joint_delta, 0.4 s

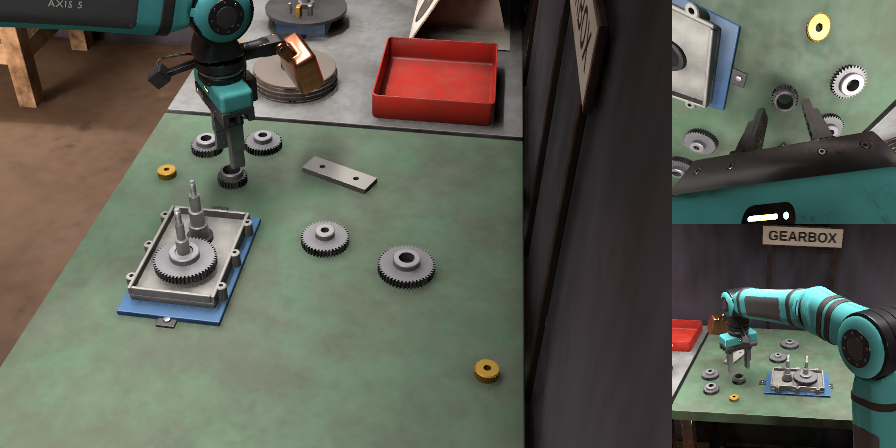R joints 0 5 101 0 74 0, 700 -2 898, 0 0 -100, 0 100 0, 48. Camera 379 -986 1563, 35 70 -62, 89 -46 -1

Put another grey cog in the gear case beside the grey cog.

R500507526500466500500
